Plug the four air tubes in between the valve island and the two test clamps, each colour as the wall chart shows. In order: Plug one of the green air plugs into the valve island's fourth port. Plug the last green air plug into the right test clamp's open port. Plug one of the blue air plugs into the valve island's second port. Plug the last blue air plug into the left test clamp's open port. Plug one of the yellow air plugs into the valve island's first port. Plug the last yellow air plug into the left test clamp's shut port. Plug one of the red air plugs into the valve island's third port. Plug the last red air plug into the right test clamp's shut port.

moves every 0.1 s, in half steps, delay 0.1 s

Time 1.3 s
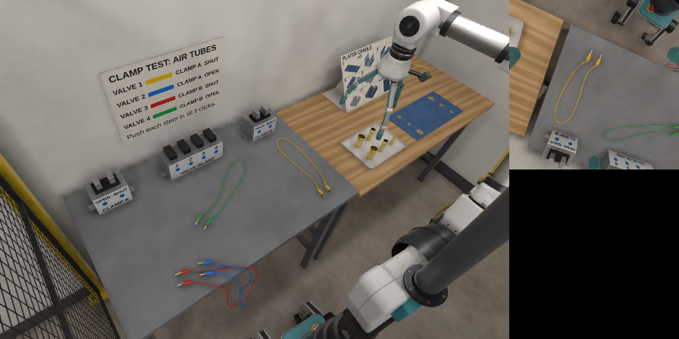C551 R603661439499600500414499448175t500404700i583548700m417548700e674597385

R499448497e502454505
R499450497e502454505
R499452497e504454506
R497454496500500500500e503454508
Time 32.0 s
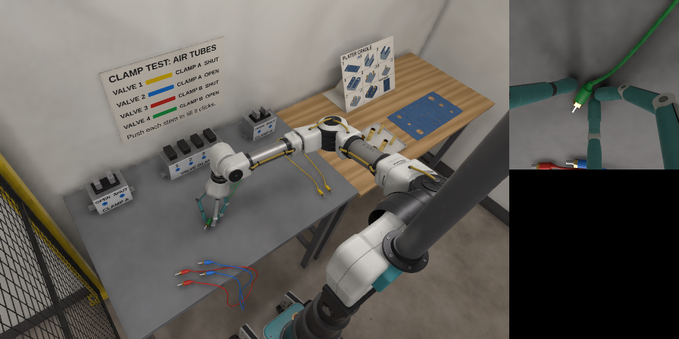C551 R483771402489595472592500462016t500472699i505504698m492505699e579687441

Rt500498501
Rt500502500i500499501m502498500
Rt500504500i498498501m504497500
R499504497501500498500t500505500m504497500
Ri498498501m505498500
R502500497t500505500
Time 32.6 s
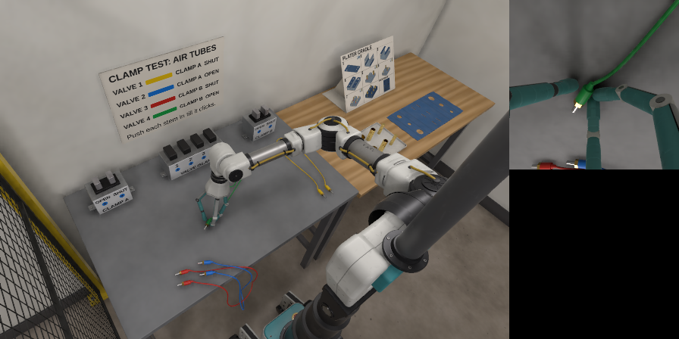C551 R482771402488595473592500462012t500474699i503503699m493503700e579687441

Rt500505500
R499498497t500505500
Rt500505498i494496497m511495495
R499498497t500511496i486492493m519490491
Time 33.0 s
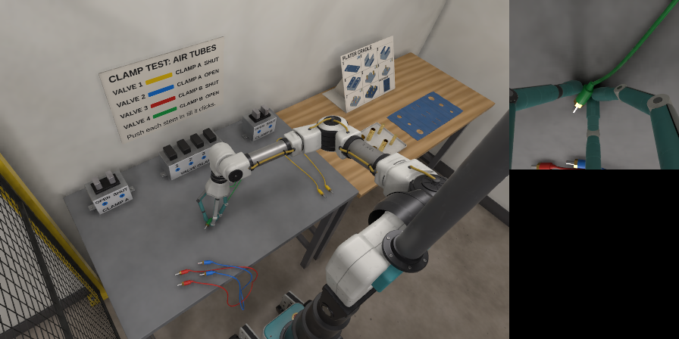C551 R483771402489596473592500462009t500478700i503502700m494502701e579687441

R499494497t500515494i479488489m525487487e498490503
R499486497t500510497i486492493m518491492
R499474497t500509498
R501462496
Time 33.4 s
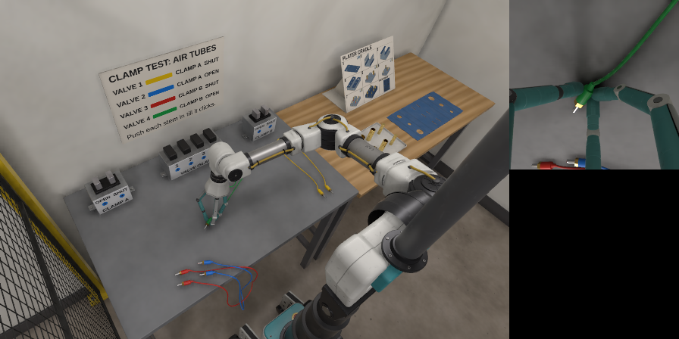C551 R482770402489596473592500462006t500480698i503501699m495501700e579686441

R499450497
R499442497
R501440498
R501442498
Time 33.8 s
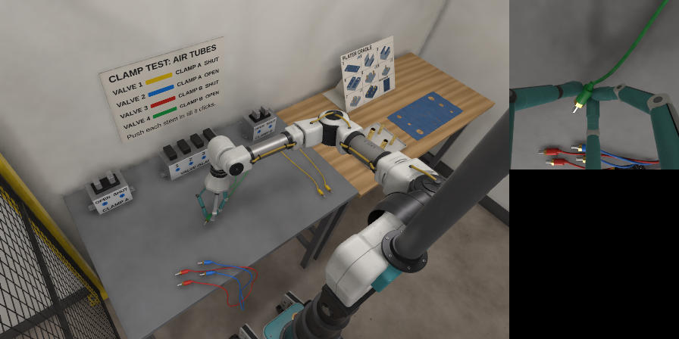C551 R482762402489596473592500462006t500479699i503501699m495501700e579683443

R499452497
R499466497
R499480497
hold
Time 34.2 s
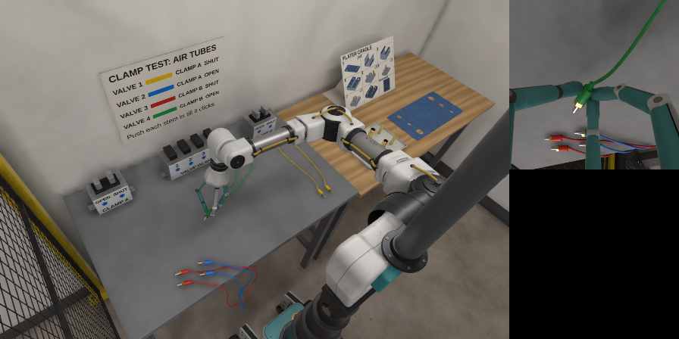C551 R483755402489596473592500462006t500479699i503501699m495501700e579679444

hold
hold
R499494497
R499488497
R501478498
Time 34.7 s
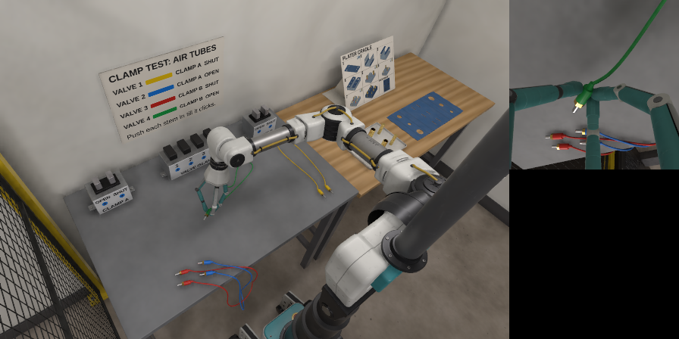C551 R482754402489596473592500462006t500479699i503501699m495501700e579678444

R503472502500502500500
R514474519500514500500
R527482539500528500500e545486522
R545490570500546500500
